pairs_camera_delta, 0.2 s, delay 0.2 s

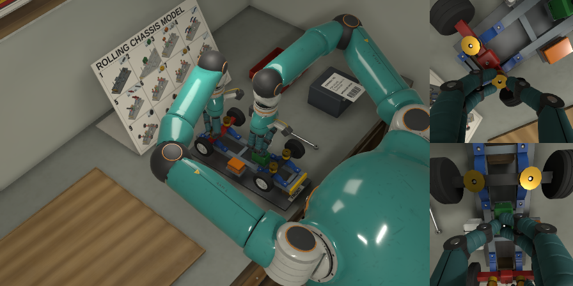R 128 14 1615, 1 67 74, -62 59 -52, 0, tips 0 -9 144, 12 5 144, -12 5 144. L -4 -35 1648, 1 67 74, 22 72 -65, 11, tips 0 15 145, 12 -14 146, -12 -13 146. Base. Camera 1315, -1 -67 -74

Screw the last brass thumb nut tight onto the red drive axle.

R: position x=-1 y=+6 z=+4 rotation rx=-0.4 ry=+0.0 rz=-0.1 thumb thumb_x=+0 thumb_y=+0 thumb_z=+1 index index_x=+0 index_y=+4 index_z=+2 middle middle_x=+0 middle_y=+4 middle_z=+2 | L: position x=-1 y=+0 z=+0 rotation rx=+0.0 ry=+7.9 rz=+8.8 grip=-11 thumb thumb_x=+0 thumb_y=-18 thumb_z=-8 index index_x=+0 index_y=+15 index_z=-6 middle middle_x=+0 middle_y=+12 middle_z=-4 | base forward=+0 left=+0 turn_left=+0.0
